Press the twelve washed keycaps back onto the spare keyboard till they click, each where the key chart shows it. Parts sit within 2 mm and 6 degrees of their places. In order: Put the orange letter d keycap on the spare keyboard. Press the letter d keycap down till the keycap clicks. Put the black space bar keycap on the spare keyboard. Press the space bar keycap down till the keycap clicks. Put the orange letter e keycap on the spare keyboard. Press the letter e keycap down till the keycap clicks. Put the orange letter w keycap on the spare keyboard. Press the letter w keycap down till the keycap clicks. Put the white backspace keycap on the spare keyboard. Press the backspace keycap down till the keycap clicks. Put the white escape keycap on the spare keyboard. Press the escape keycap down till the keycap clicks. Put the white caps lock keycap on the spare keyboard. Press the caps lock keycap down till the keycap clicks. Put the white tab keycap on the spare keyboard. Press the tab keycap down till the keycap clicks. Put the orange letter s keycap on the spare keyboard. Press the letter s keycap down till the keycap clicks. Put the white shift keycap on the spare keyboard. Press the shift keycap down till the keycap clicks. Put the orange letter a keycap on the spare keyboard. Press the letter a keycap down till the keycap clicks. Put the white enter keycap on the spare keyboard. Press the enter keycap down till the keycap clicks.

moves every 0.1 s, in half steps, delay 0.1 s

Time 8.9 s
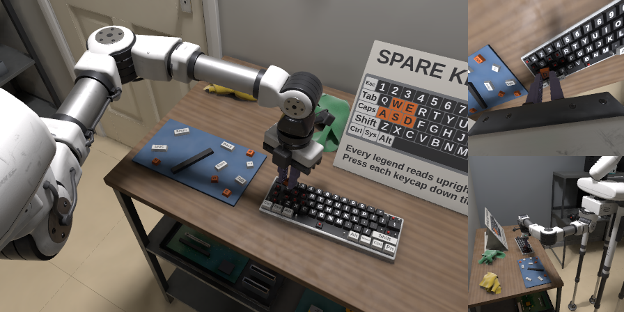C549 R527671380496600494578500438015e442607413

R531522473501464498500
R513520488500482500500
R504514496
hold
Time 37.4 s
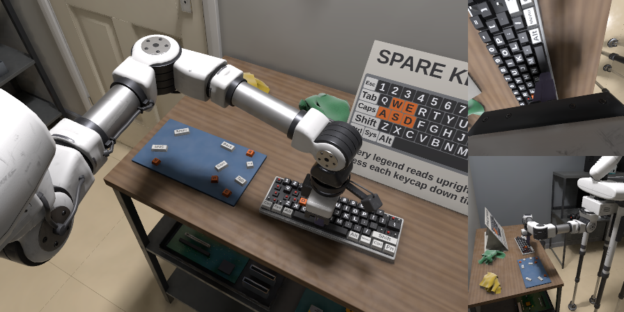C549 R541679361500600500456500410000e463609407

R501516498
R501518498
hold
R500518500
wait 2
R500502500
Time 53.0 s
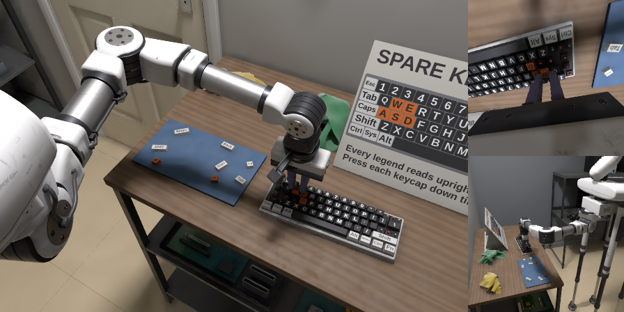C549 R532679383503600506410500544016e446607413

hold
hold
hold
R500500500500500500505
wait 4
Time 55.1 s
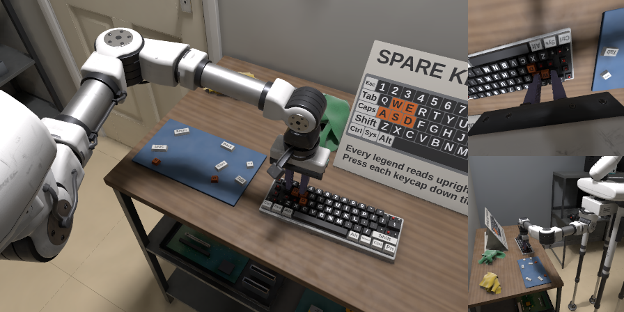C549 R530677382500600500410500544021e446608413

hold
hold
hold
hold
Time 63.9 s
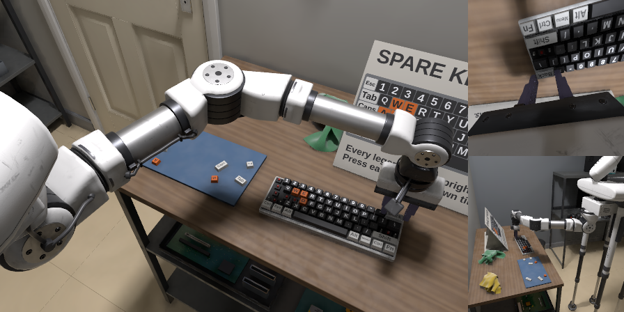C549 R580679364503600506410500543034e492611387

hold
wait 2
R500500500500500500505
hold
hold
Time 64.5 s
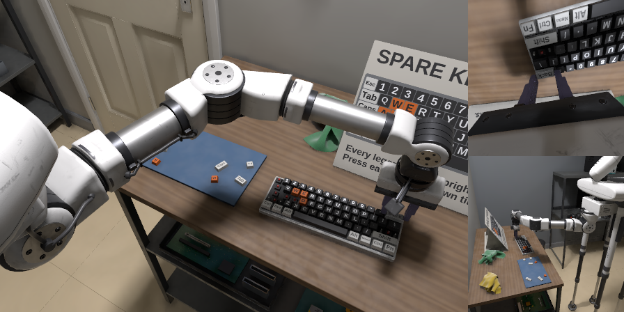C549 R580678364503600506410500543034e492611387

hold
R497498496496500503500
R494494490490500506500
R494492490488500505461
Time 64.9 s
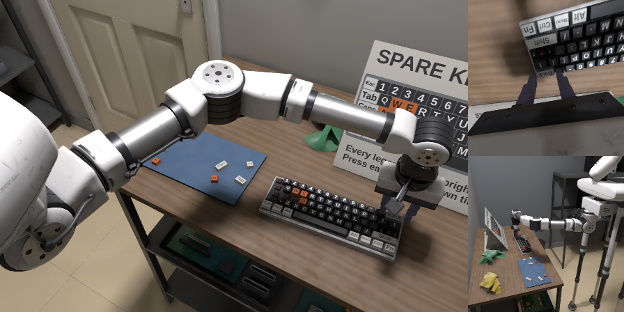C549 R580678364501600504410500543039e492611387

hold
hold
hold
hold
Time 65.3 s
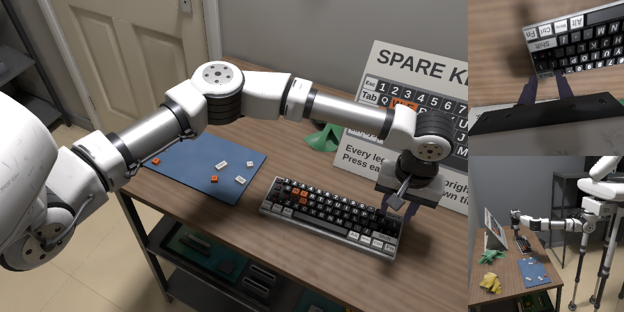C549 R580677363500600500410500543029e492611387

hold
hold
hold
R500504500
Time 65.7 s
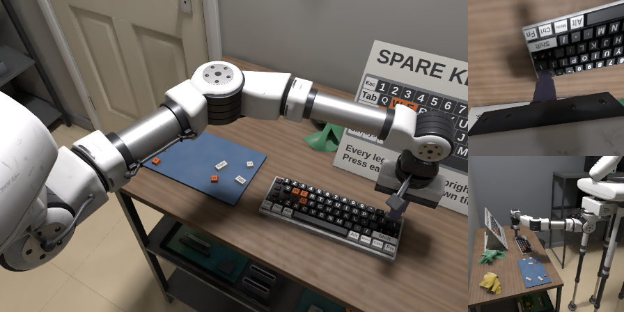C549 R580677363500600500410500543000e492611387

R500508500
R500514500
R500514500
R500514500
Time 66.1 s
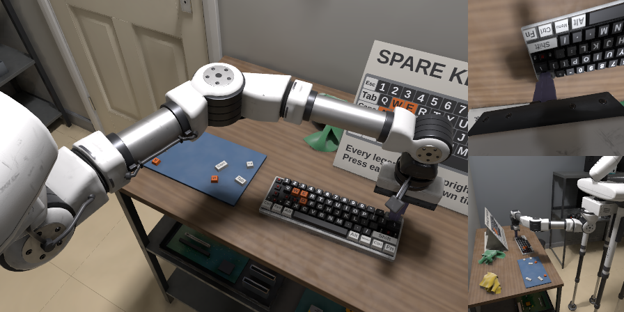C549 R580679363500600500410500543000e492612387

R500518500
hold
hold
R500500500
R496484503501500503522
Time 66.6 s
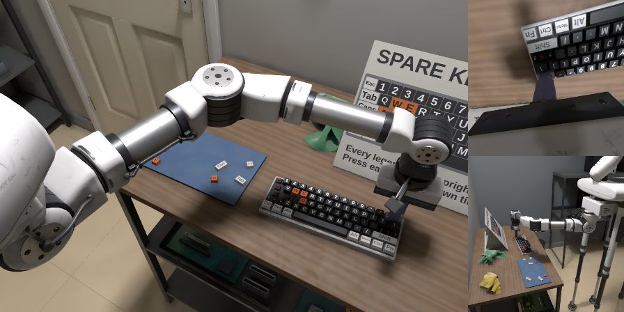C549 R580679363500600500410500543000e492612387

R483468512502496501500
R465460525501490498500e467484535
R438464543501484498500e441484555
R416474556502480501500e416484568
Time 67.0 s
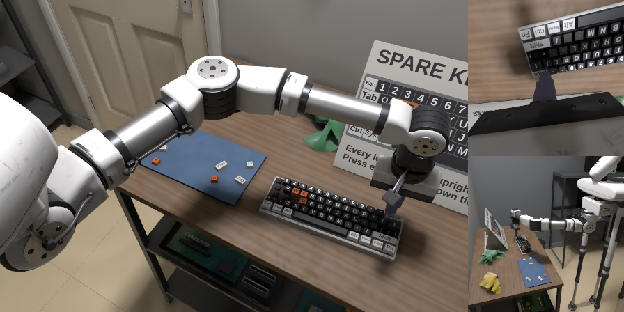C549 R576674365500600501408500540000e489610390

R398484565502478501500
R392488566503476499500
R389498569503476499500
R386502570502476501500
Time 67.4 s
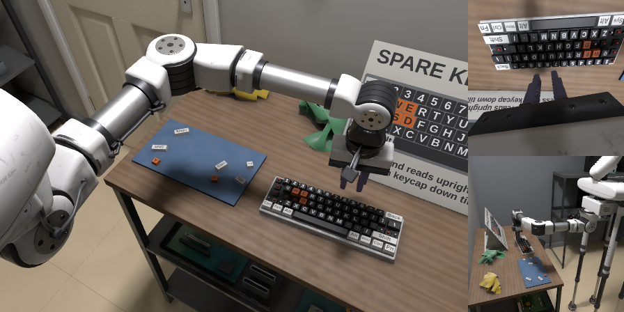C549 R555670378501600503403500525022e469606404

R386504570502476501500
R386504570502476501500
R387510568502476501500
R389516565502478501500
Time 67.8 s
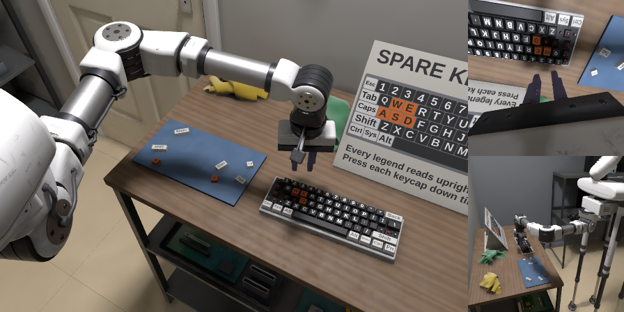C549 R531670392501600504400500508022e443605413

R400522559504480502500e396508506
R415526553503480504500
R441532537501486503500
R467532521500490500500
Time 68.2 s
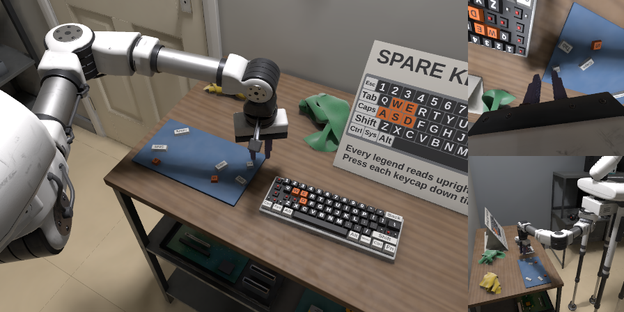C549 R510674405499600506400500492022e421606414

R487524509
R496514503
hold
hold
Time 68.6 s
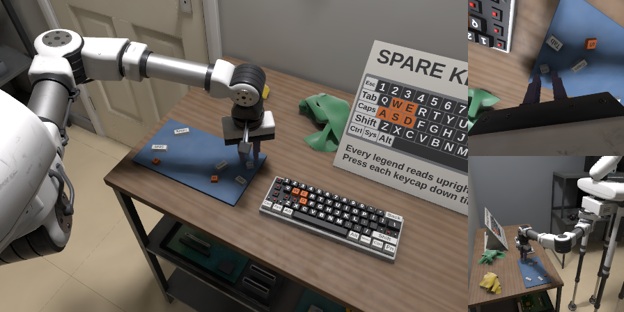C549 R505679408499600506401500488022e416608414

hold
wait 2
R500508500
R503514499
R503516499
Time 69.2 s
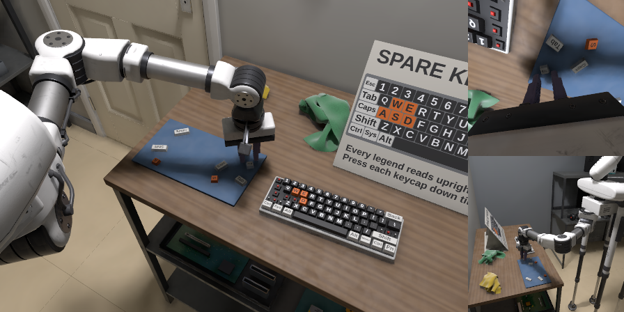C549 R505681408499600506401500488022e416608414

R503512499500500500496
R501508498
R501504498
R500502500500500500506
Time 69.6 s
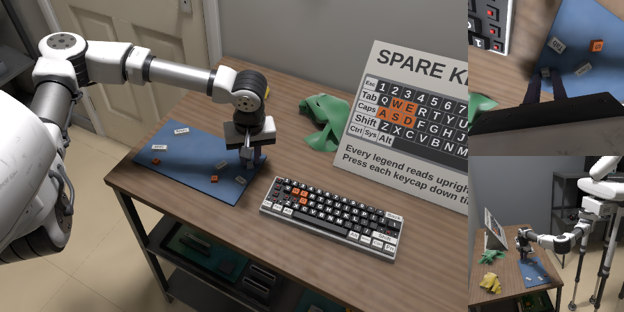C549 R506683407499600506401500488022e417610414

R500502500500500500495
hold
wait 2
R500490500
R500480500500498500500
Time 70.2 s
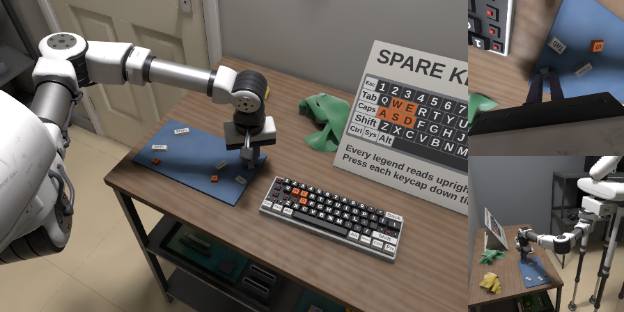C549 R506683407499600506401500488015e417610414

R501478498500484500500
R502482496500466500500
R505482494500446500500
R508480488500430500500
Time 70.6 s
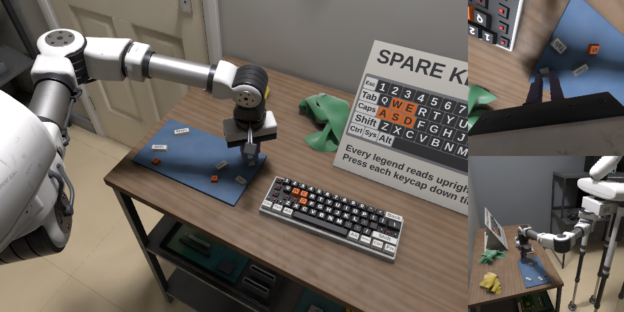C549 R506679407498600506403500475015e418608414

R513480484500424500500
R516482481500422500500
R518486478500420500500e529504501
R518490478500420500500
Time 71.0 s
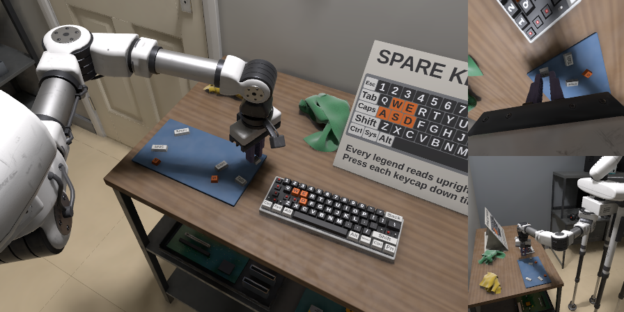C549 R509675404495600504430500429015e422606414

R520492479500420500500
R521490477500420500500
R521492477500420500500
R521494477500420500500
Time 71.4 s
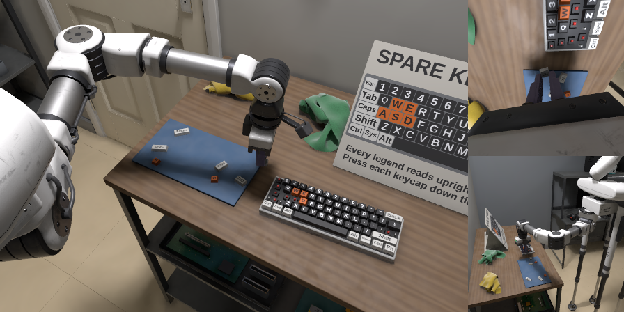C549 R513673400494600501482500402015e428607415

R521498477500420500500
R522500475500420500500
R523504476500420500500
R522506480500420500500
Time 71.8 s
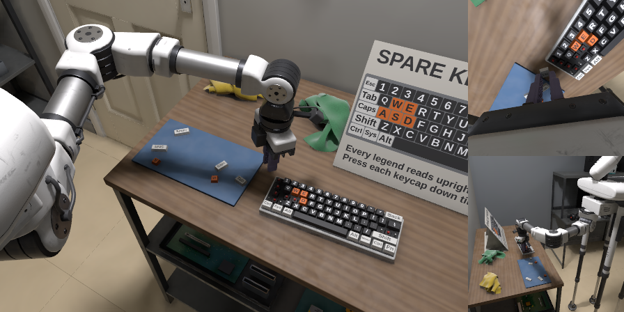C549 R517672395494600497540500408015e433606414

R515510483500426500500
R512514486500434500500
R507514490501450498500
R504512497501466498500
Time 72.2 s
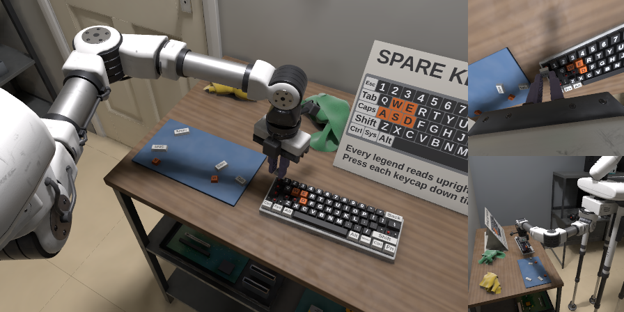C549 R521674391496600494582500443015e436607414

R500510500500484500500
R500510500
R500506500500500500500
hold
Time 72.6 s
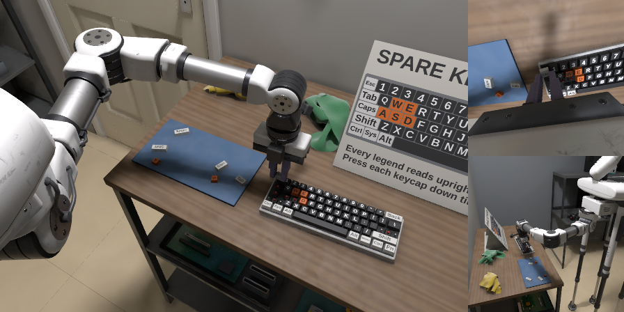C549 R521676391497600494590500456015e436608414

hold
hold
hold
R500500500494500490500
R500500500489500481500
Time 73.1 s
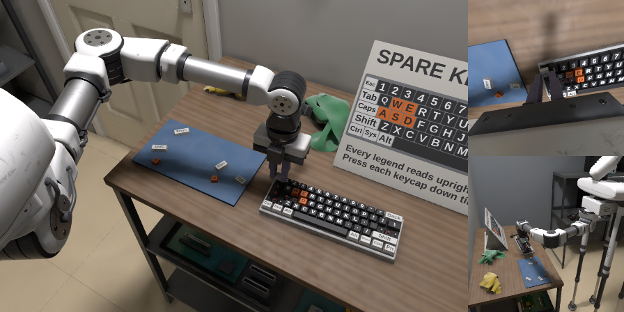C549 R521677391497600494590500456015e436609414

R499500502488500476500e443536502
R500498500489500477500e446536500
R500498500494500486500
hold
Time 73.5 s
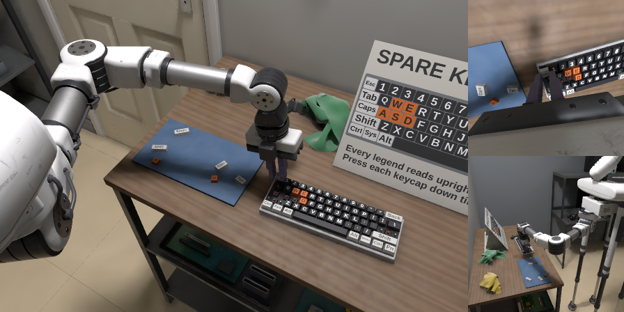C549 R521677391513598487588482457015e425615414

hold
hold
hold
R498508499500498500500
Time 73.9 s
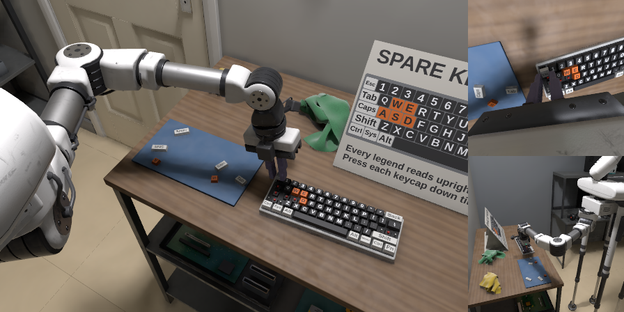C549 R521677391515598486588480457015e424616414

R498514499
hold
R500504500
hold
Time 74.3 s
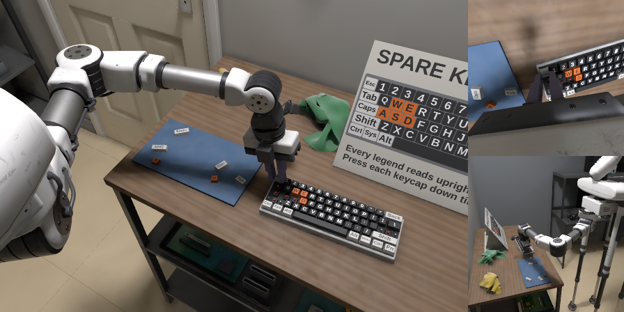C549 R521678391515598486588480458015e423617414

hold
hold
R500500500500500500505
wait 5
R501498503509500509500
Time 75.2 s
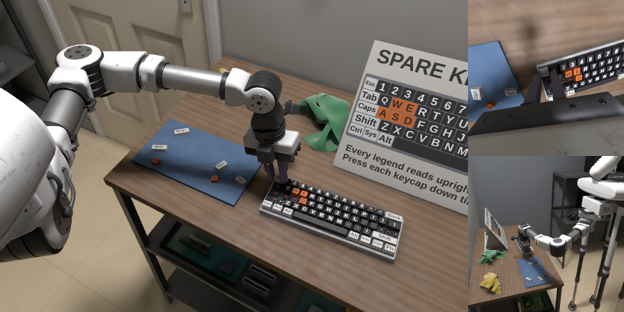C549 R521679391515598486588480458020e424617414

R504496509524500523500
R507494508527500527500
R504496504515500514500
hold
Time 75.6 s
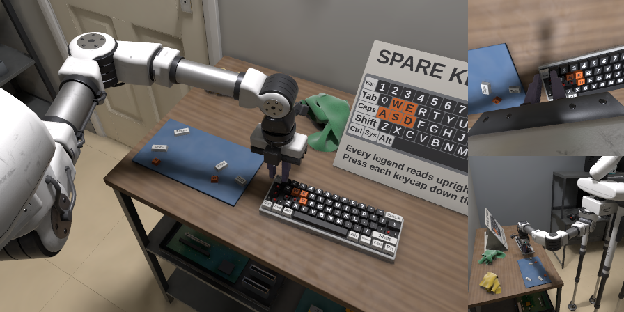C549 R522678392502600498590497456020e434610414

hold
hold
hold
hold
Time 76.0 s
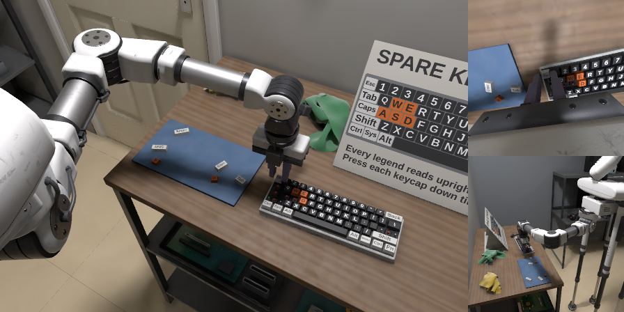C549 R522678392501600500590499456020e435609414

R500500500500500500480
hold
hold
hold
hold
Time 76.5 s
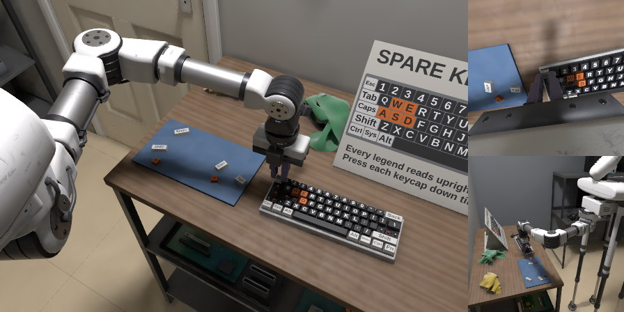C549 R522678392501600500590499456006e435609414

hold
hold
R502504501
R504508502
R502512501
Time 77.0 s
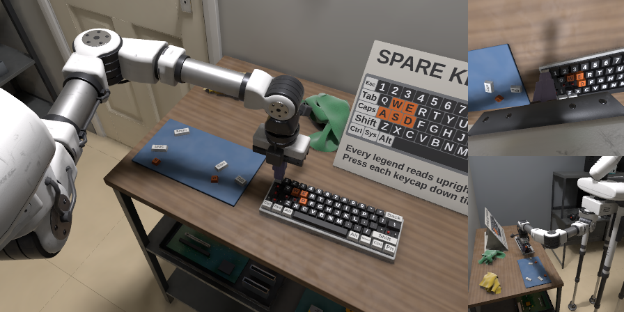C549 R522678392501600500590499456000e435609414

R500512500
R500514500
R500516500
hold
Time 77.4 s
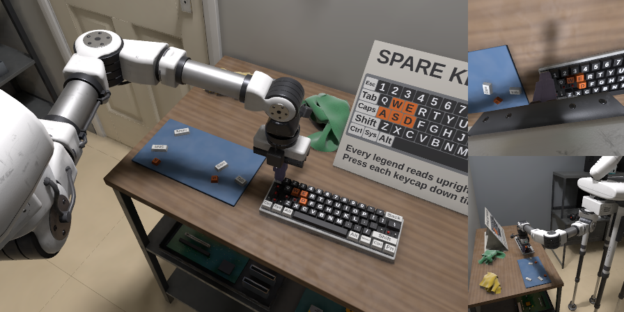C549 R522679392501600500590499456000e435609414

hold
R500500500
R497484501499502502522
R488466505500508500500
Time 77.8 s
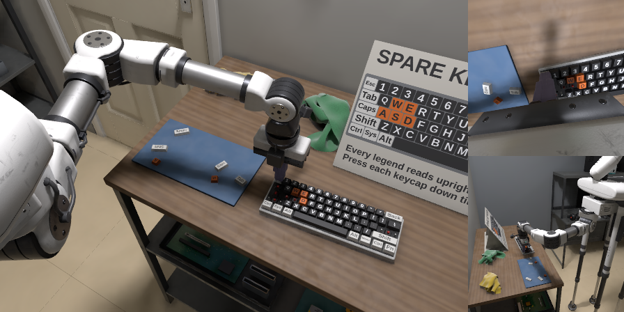C549 R522679392501600500590499456000e435609414

R471456512500514500500
R443462525500522500500
R417472536500528500500
R400490541500532500500
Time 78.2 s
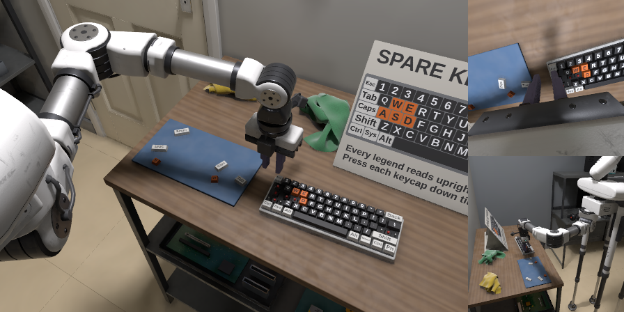C549 R516671395501600500585500447022e428605414

R397508540500534500500e390508487
R408526536500532500500
R424536531499526502500
R452538520499520502500
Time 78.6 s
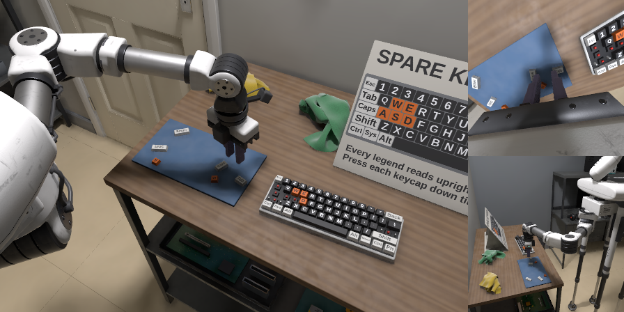C549 R495672403501600500570499429022e405606412

R477534511500514500500
R491522504
R496510503
R500504500
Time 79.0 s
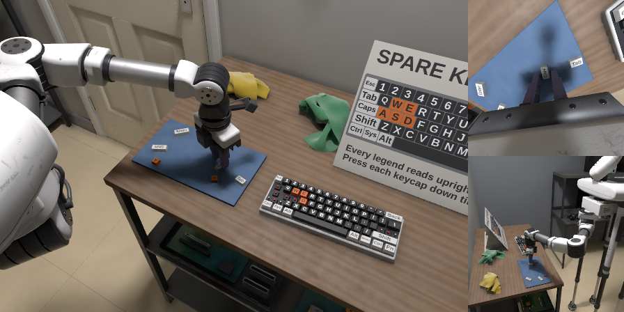C549 R488679406501600500562499421022e398608410

hold
hold
hold
hold
R500508500500504500500
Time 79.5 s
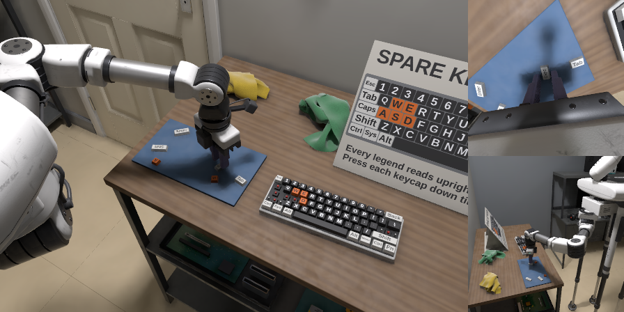C549 R488680406501600500562499422022e398609410

R500516500500506500500
R500516500
R500512500500502500496
R499510502
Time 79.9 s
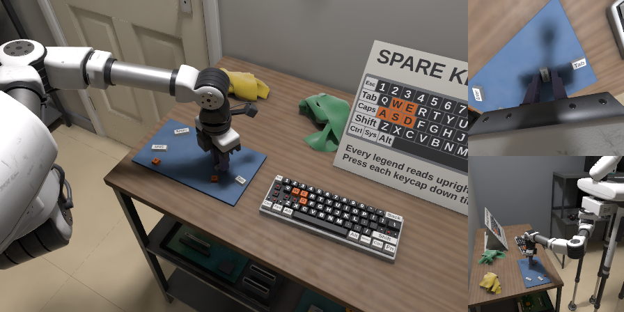C549 R488682406501600500560499420022e398610410

R501506503
hold
hold
R500500500502500501495
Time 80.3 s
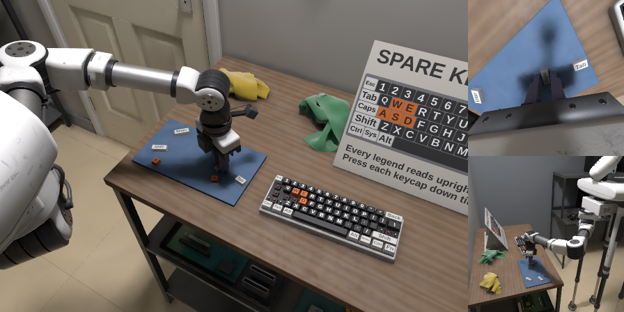C549 R488683406501600500559499420018e399610410

hold
hold
hold
R500490500
R501478498498502499500
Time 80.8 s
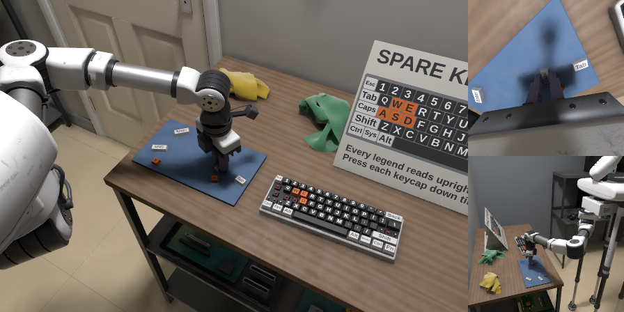C549 R488683406500600500559500420015e399610410

R509466491500516500500
R523458480500534500500
R551454461500556500500
R575456444500572500500
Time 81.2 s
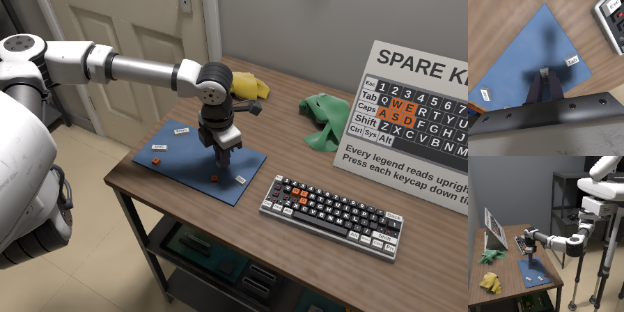C549 R490677404501600500549500413015e401607411

R590470433500580500500
R591486432499580502500
R584504435500574500500e605516506
R575520441500566500500e594522501
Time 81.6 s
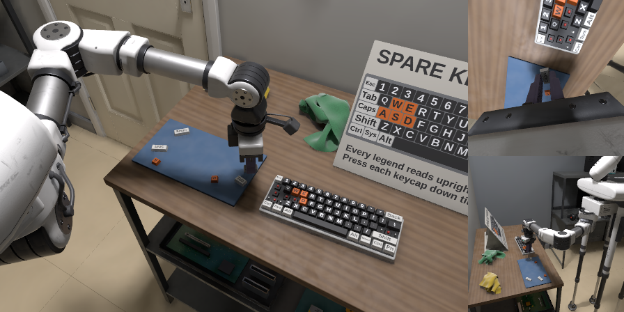C549 R508670391500600500495500400015e421604414

R551530461500550500500
R526532480498534499500
R508524493499518497500
R501512498
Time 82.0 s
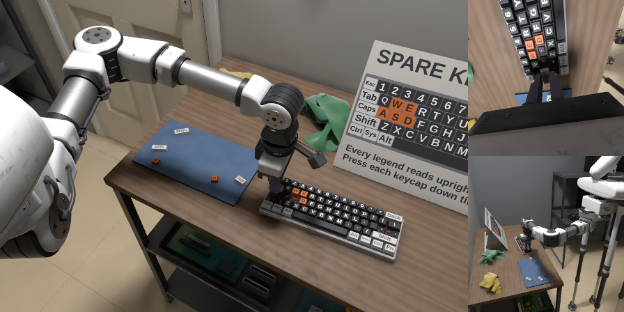C549 R520675382499600499457499410015e436608414

R500504500
hold
hold
R499500502
hold
